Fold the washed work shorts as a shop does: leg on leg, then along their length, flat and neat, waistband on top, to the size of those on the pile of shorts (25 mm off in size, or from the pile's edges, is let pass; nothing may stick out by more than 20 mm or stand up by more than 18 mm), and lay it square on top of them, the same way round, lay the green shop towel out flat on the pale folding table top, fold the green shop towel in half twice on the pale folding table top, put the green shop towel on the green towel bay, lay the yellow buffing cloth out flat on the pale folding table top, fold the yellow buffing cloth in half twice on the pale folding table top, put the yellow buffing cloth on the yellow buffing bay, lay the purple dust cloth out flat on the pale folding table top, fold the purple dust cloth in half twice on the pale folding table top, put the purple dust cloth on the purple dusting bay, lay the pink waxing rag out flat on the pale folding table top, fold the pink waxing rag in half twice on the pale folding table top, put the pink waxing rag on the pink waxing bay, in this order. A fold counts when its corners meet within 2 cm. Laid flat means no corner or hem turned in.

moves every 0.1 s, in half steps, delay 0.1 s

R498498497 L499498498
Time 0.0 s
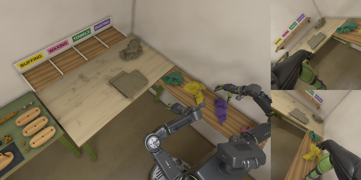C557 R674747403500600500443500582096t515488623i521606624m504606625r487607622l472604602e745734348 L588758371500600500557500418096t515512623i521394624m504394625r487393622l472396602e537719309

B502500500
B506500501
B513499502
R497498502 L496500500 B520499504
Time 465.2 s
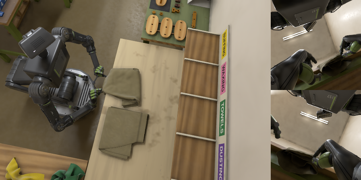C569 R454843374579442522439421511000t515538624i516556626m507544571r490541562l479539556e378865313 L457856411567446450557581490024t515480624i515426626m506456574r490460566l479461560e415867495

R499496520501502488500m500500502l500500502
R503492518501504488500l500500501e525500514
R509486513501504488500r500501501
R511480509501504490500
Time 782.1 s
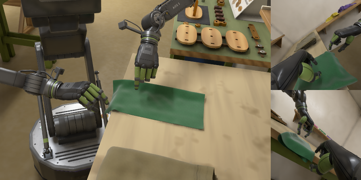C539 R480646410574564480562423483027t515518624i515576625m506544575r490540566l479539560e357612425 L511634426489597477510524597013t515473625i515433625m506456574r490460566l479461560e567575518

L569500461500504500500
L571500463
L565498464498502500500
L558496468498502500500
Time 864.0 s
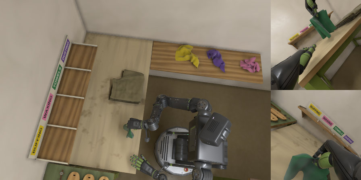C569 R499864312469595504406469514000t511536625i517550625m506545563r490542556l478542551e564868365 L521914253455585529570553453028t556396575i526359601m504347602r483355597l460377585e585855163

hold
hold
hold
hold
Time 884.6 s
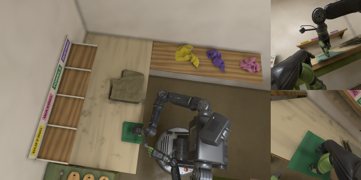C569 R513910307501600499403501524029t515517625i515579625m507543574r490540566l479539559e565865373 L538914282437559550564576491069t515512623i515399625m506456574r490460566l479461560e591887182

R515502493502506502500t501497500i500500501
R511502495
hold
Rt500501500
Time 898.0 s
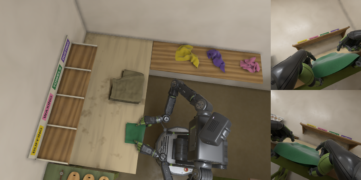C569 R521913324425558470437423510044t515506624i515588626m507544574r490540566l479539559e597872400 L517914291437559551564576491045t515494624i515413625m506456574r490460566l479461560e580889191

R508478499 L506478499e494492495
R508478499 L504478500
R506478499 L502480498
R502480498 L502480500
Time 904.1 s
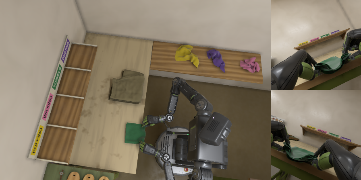C569 R527906323425559469436424509000t515533625i517551626m507544574r490540566l479539559e599869403 L522906291436559550564577491000t515466625i517447626m506456574r490460566l479461560e580888189

Rt500505499i500499500 Lt500493499
Rt501510497i501492497 Lt500493498
Rt502516495i502486495m500500497r500500497l501500498 Lt501485496i502511496m500500498r500499498l500500499
Rt502520493i503483493 Lt501479494i502516494m500500497r500500497l500500497
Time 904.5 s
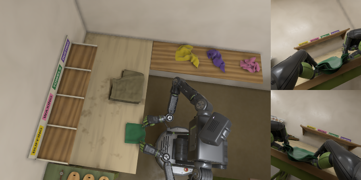C569 R527906323425559469436424509000t515534626i517550625m507544574r490540566l479539559e599869403 L522906291436559550564577491000t515467626i517449625m506456574r490460566l479461560e580888189

Rt502521493i503483493m500500497r500500497l501500497 Lt501478493i502517493m500500497r500500497l501500497
Rm500500497r500500497l501500497 Lm500500497r500500497
Rm500500497r500500497 Lm500500497r500500497l501499498
Rm500500497r500500497l500500498 Lm500500497r500500497l500500498
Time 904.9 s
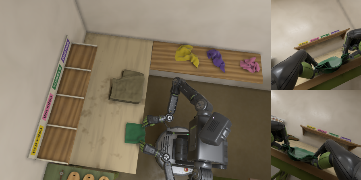C569 R527906323425559469436424509000t515534625i517550625m507544569r490540561l480539555e599869403 L522906291436559550564577491000t513465626i519450625m506456570r490460562l479460556e580888189

Rm500500497r500500497l500500498 Lm500500497r500500497l500500498
Rm500500497l500500498 Lm500500497r500499497l500500498
R500496500m500500497r500501498l500501498 L500496500m500500497l500499498
R498488500m500500497 L498486500m500500497r500499498l500499498
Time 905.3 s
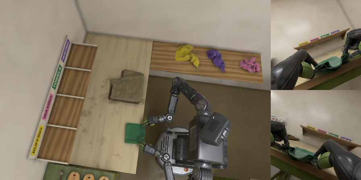C569 R527906323425559469436424509000t515534625i517550625m507544566r491540558l479539553e599869403 L522906291436559550564577491000t513465626i518450625m506456566r490460559l479460554e580888189

R494478497500502498500m500501498 L494474499500500498500l500499498
R488466499500502496500r499501499l500501499 L486464497501500494500m500499498r500499499
R482456498500500496500m500501499e485474509 L480456498501502494500l500499499
R476448500501500494500r499501499l500501499 L476450500499502494500r499499499
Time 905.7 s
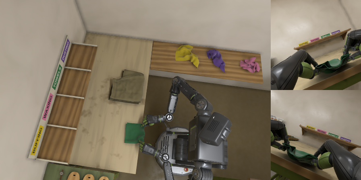C569 R525901323426560470435425510000t515534625i517550625m507545563r490541557l479540552e598867404 L520901291438561550566575491000t513465626i518450625m506456563r490459557l478459552e579886189

R472444499501500494500r500501499l500501499 L472446501499500494500r499499499e462474498
R470446501499500494500r500502499 L470446499499500494500r500499499
R468448503499500494500 L468446497499500494500r500499499
R464448502499500494500 L466446495499500492500
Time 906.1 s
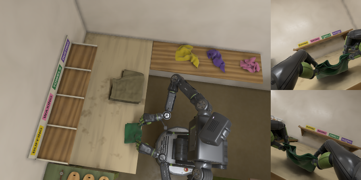C569 R517889323430564469431429510000t515534626i517550625m507545562r490543556l478542551e594859406 L512889291442564550570571490000t513465626i518450625m506455563r490458556l478458551e570879188

R462448502499500494500e474464501 L464444496499500494500
R462448500501500494500 L462444496499500494500
R464448498501500494500 L462448494499500494500e466458501
R466444497499500494500 L462448494501500494500
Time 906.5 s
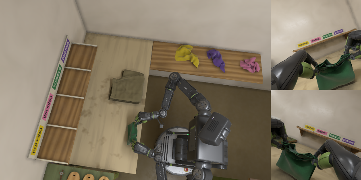C569 R510879323432567469428432510000t515534626i517550625m507545562r490543556l478542551e590854406 L505879290445567549573568489000t513465626i518450625m506455563r490457556l478458551e564874188

R466444497499500494500 L462448494501500494500
R466446499501500494500 L464448496499500494500
R466446499501500494500 L464446498498500496500
R468450497498502496500 L468450499498500496500
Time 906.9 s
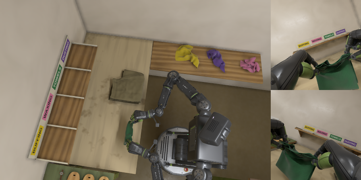C569 R502868323436570469424435510000t515534626i517550625m507545562r490543556l478542551e585846405 L496868289448570549576564489000t513465626i518450625m506455563r490457556l478458551e557866189

R472458495498500496500e477466490 L474456499500500496500e475464506
R478466496 L478466498500500496500
R486472497500500498500 L484474496
R494484495 L492482497
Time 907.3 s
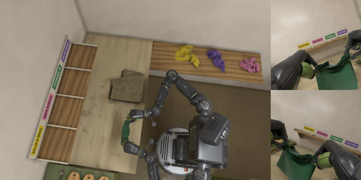C569 R496860322438572468423438511000t515534626i517550625m507545562r490543556l478542551e580839403 L491860289450572549578562488000t513465626i518450625m506455563r490457556l478458551e552859190

R500494498
hold
hold
hold
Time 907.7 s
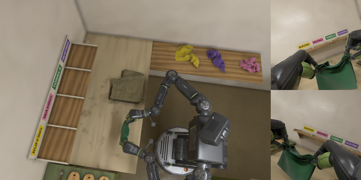C569 R495859322438572468422438511000t515534626i517550625m507545562r490543556l478542551e579838403 L490859289450572549578562488000t513465626i518450625m506455563r490457556l478458551e552857190

hold
hold
hold
hold
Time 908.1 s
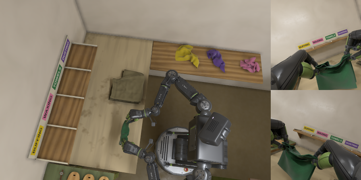C569 R495859322438572468422438511000t515534626i517550625m507545562r490543556l478542551e580838403 L490859289450572549578562488000t513465626i518450625m506455563r490457556l478458551e552857190

R502496500 L502496498
R502486500e498486500 L502486498e500488500
R502470500e498472500 L502470500e500472502
R502454498e498460500 L502456500e498458502
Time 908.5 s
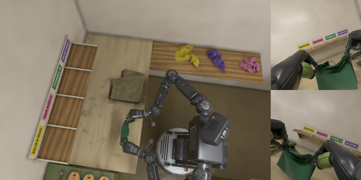C569 R495857322438572468422438511000t515534626i517550625m507545562r490543556l478542551e580837403 L490857289450572549578562488000t513465626i518450625m506455563r490457556l478458551e552856189

R502448500e498456500 L502450500e498456502
R502450500e498456500 L502452498e498458502
R502460500e500462500 L502460498e500462502
R504462498e498462498 L502460500e500462502
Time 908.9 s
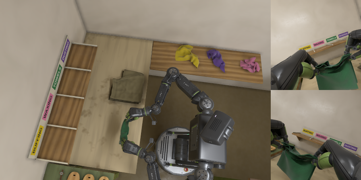C569 R495847322438572468422438511000t515534626i517550625m507545562r490543556l478542551e579828403 L490847289450572549578562489000t513465626i518450625m506455563r490457556l478458551e551847190

R502460498e498462498 L502460500e500460502
R502456500e498460498 L504456500e500458502
R502458500e500460500 L504458498e500458500
R504466500e500464500 L502468498e502464500
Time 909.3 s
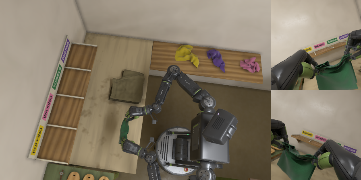C569 R495838322438572468422438511000t515534626i517550625m507545562r490543556l478542551e579819403 L490838289450572549578562489000t513465626i518450625m506455563r490457556l478458551e551839190

Re498480498 L502484500e502480500
hold
hold
R502496498
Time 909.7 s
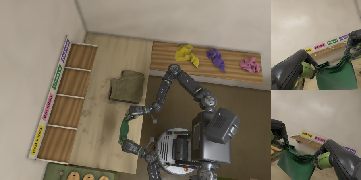C569 R495836322438572468422438511000t515534626i517550625m507545562r490543556l478542551e580815403 L490836289450572549578562488000t513465626i518450625m506455563r490457556l478458551e552834189

hold
hold
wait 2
B504496500
B510489500
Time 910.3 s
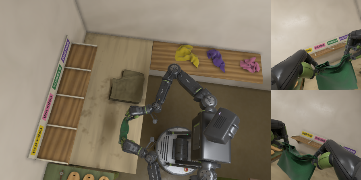C569 R495836322438572468422438511000t515534626i517550625m507545562r490543556l478542551e580815403 L490836289450572549578562488000t513465626i518450625m506455563r490457556l478458551e552834190

B517482501
B524475501
B531469501
B535464500
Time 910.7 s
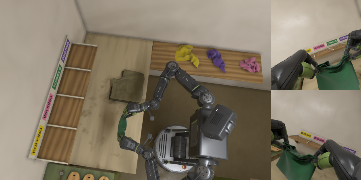C569 R490835329438572469423438511000t515534626i517550625m507545562r490543556l478542551e574815411 L485835296450571549578562489000t513465626i518450625m506455563r490457556l478458551e546834198

B539459501
B543456501
B546454501
B547451501
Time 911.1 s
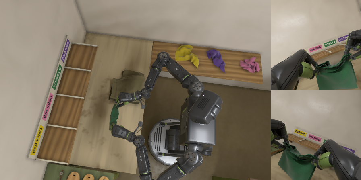C569 R476836348438572468422438511000t515534626i517550625m507545562r490543556l478542551e559815430 L470836316450572549578562489000t513465626i518450625m506455563r490457556l478458551e532834217

B548450501
B547451501
B547452501
B544455501
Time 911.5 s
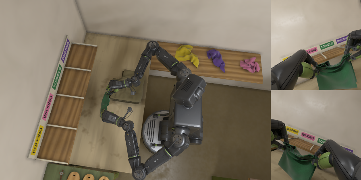C569 R458836372438572468422438511000t515534626i517550625m507545562r490543556l478542551e542815454 L453836340450572548578562489000t513465626i518450625m506455563r490457556l478458551e515834240

B540459501
B536463501
B531468501
B525474501
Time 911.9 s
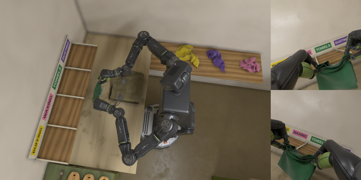C569 R443836393438572467422438510000t515534626i517550625m507545562r490543556l478542551e526815474 L438836360450572548578562489000t513465626i518450625m506455563r490457556l478458551e501834261

B519481500
B512488500
hold
hold
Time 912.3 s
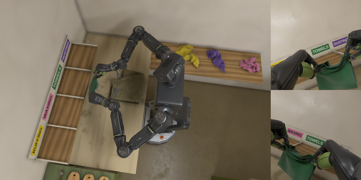C569 R436836403438572467422438510000t515534626i517550625m507545562r490543556l478542551e519814484 L430836370450572548578562489000t513465626i518450625m506455563r490457556l478458551e494834270

hold
hold
hold
L498500504
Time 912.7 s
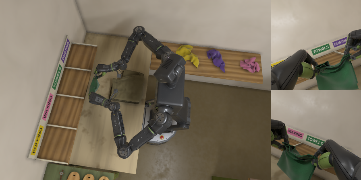C569 R436835401438572468422438510000t515534626i517550625m507545562r490543556l478542551e519815484 L431835369449572548578562490000t513465626i518450625m506455563r490457556l478458551e494834270

hold
hold
hold
hold
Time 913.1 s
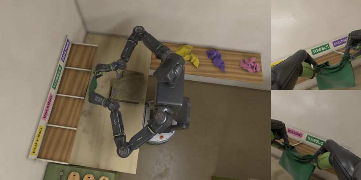C569 R436836402438572468422438510000t515534626i517550625m507545562r490543556l478542551e519815484 L430836369450572548578562489000t513465626i518450625m506455563r490457556l478458551e493834271

hold
hold
hold
hold
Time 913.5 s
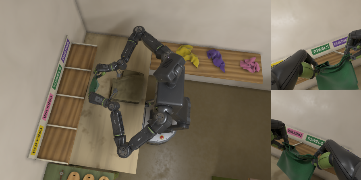C569 R436836402438572468422438510000t515534626i517550625m507545562r490543556l478542551e519815484 L430836369450572548578562489000t513465626i518450625m506455563r490457556l478458551e494834270

hold
hold
hold
hold
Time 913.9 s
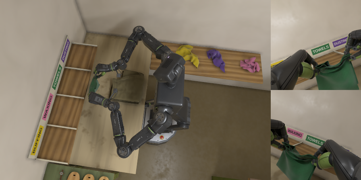C569 R436836402438572468422438510000t515534626i517550625m507545562r490543556l478542551e519815484 L431836369450572548578562489000t513465626i518450625m506455563r490457556l478458551e494834270

hold
hold
R502496500 L502496500
R502482500 L502484500
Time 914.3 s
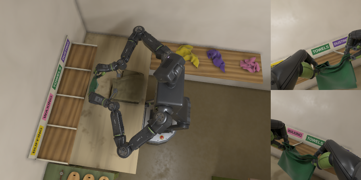C569 R436836402438572468422438510000t515534626i517550625m507545562r490543556l478542551e519815484 L431836369450572548578562489000t513465626i518450625m506455563r490457556l478458551e494834270

R502462502 L502468502
R501444506500500502500 L504454502500500502500
R499434508 L504446502
R495430510500502502500e500460502 L500442504500502504500
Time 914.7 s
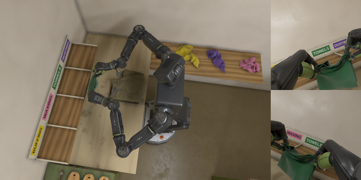C569 R435829403438571468423437510000t515534626i517550625m507545562r490543556l478542551e519811485 L430830370449571548578562489000t513465626i518450625m506455563r490457556l478458551e492831271

R491432509500502504500 L496444504
R489444509 L494454503500500502500
R487456509502500502500 L491464505502500502500
R477466512502500504500 L481474506502500504500
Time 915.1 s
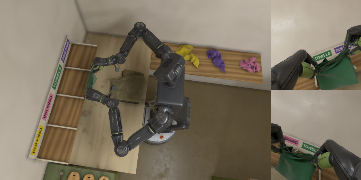C569 R433814405436570468424436511000t515534626i517550625m507545562r490543556l478542551e519803485 L429818371448570548576564489000t513465626i518450625m506455563r490457556l478458551e489825273

R464474514e493486493 L467482509e486488517
R450478517500500504500 L448486515500500504500
R438480520 L434488519
R430486519 L428490517500500504500
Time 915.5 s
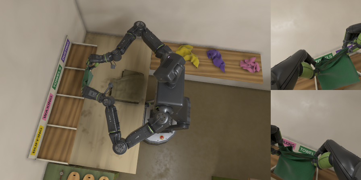C569 R424809408435569468425434511000t515534626i517550625m507545562r490543556l478542551e517801483 L420815374447569549575566489000t513465626i518450625m506455563r490457556l478458551e485823279

R426488517500500504500e473494473 L428494513502500504500e481490532
R430492515 L433494509502500504500
R436496512502502504500 L437494508
R433496509502502504500 L437494508502498504500
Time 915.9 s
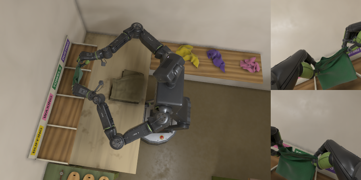C569 R409808411434568468426433511000t515534626i517550625m507545562r490543556l478542551e513800479 L406814377446568549574567489000t513465626i518450625m506455563r490457556l478458551e482822284

R429502509502500504500 L437502506502498504500
R429506507500500504500e464504456 L435502505500500504500
R435506507500502504500 L437500506500500504500
R443506508501502506500 L443502506501500506500
